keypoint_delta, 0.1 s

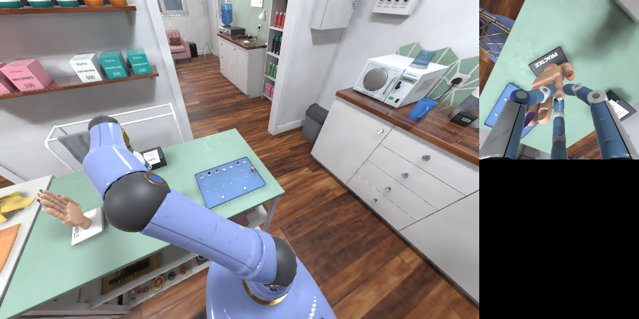R -384 520 379, -1 100 0, -56 -1 83, 14, tips 0 -15 147, 14 8 147, -13 7 147. Base. Camera 731, 0 72 69, 100 0 0

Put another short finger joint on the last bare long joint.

R500500500503500496497500504t500498500i501501500m498501500
